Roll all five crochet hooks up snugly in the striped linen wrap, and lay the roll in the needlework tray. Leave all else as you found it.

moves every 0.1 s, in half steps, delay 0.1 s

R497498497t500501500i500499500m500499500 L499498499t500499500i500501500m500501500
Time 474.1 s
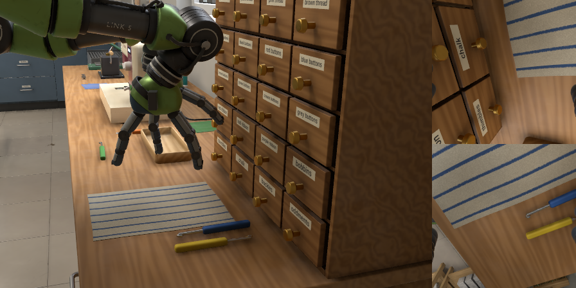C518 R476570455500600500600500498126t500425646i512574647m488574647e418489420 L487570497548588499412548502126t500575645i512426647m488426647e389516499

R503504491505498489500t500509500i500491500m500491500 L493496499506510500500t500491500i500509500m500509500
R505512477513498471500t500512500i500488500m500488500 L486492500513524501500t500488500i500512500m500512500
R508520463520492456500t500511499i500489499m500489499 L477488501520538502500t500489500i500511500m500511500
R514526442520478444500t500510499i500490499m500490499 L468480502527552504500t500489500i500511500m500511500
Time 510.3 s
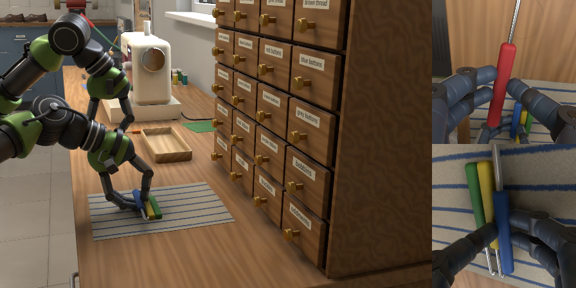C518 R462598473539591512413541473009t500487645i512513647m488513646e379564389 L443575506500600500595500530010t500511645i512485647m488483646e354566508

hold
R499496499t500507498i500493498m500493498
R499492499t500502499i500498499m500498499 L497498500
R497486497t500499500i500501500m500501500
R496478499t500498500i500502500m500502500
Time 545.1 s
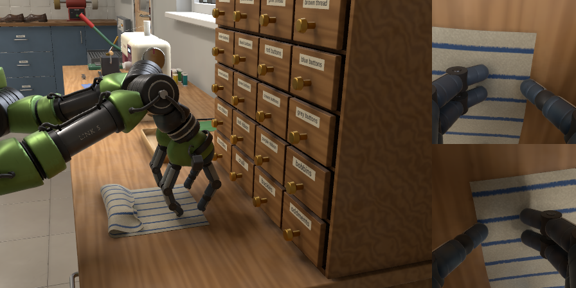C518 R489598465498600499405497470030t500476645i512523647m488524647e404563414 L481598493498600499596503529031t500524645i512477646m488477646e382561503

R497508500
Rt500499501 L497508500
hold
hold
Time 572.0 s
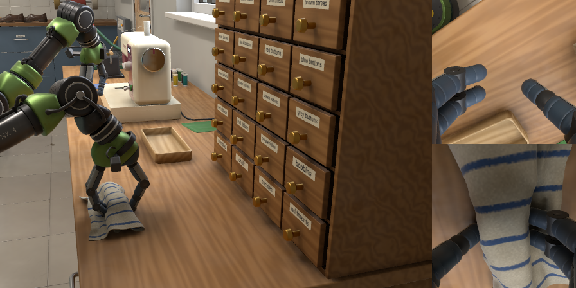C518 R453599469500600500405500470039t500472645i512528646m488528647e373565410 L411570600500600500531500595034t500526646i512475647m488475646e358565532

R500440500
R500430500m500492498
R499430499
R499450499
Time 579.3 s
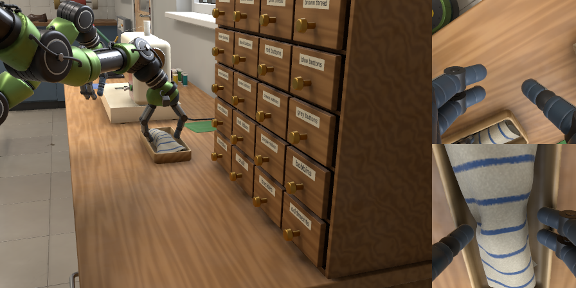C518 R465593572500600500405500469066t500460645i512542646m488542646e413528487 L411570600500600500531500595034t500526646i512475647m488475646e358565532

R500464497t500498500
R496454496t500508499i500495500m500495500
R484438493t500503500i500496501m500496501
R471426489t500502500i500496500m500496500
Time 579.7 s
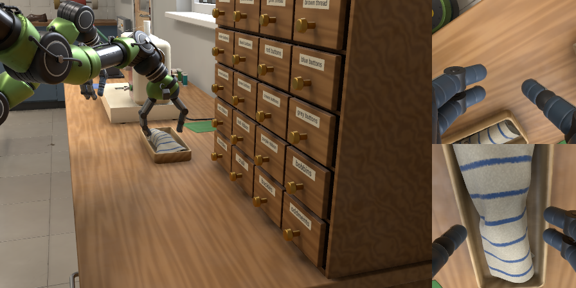C518 R465588572500600501405500469070t500457645i512544646m488544646e413529487 L411570600500600500531500595034t500526646i512475647m488475646e358565532

R459420486t500506500i500493500m500493500
R451424481t500501500i500498500m500498500
R453438483t500499500
R460450484i500502500m500502500
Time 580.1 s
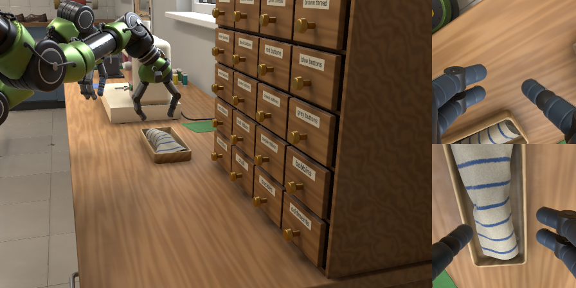C518 R460576570500600501405501469059t500462645i512538646m488538647e410533485 L411570600500600500531500595034t500526646i512475647m488475646e358565532

R474470489
hold
hold
hold
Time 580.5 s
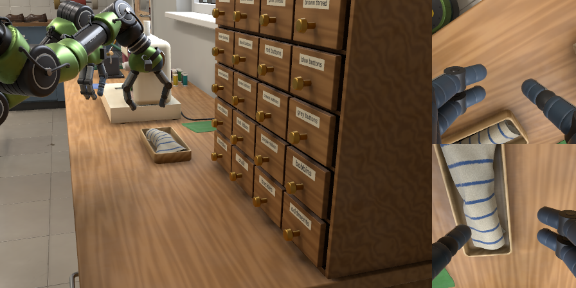C518 R455570568500600501405501469063t500459645i512540647m488540647e408535484 L411570600500600500531500595034t500526646i512475647m488475646e358565532

hold
hold
hold
hold
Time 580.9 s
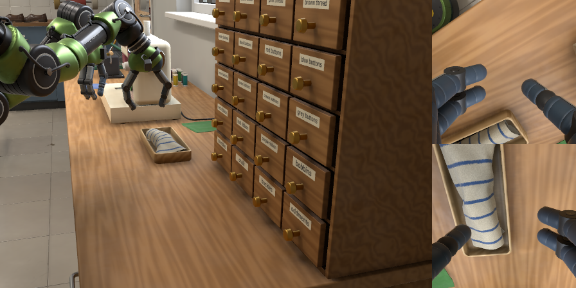C518 R454570568500600500405500469063t500459645i512540646m488540647e408534484 L411570600500600500531500595034t500526646i512475647m488475646e358565532

hold
hold
hold
hold
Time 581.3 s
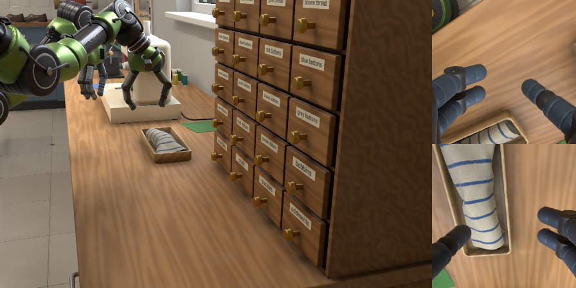C518 R454570568500600500405500469063t500459645i512540646m488540647e408534484 L411570600500600500531500595034t500526646i512475647m488475646e358565532

done
